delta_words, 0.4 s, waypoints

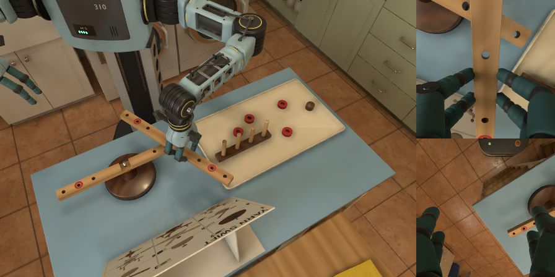R -527 582 526, 0 100 0, 100 0 -6, 112, tips 19 -66 131, 19 66 131, -19 66 131, -19 -66 131. L -68 736 444, 0 100 0, 58 0 81, 23, tips 19 20 130, 19 -20 131, -19 -20 131, -19 20 131. Base. Camera 1689, 0 83 55, 100 -1 0

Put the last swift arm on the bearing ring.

R left 1 tipaway 0 L left 164 down 9 near 51 cw 25 close 15t500478491i500534482m500534482r500466481 B500500500
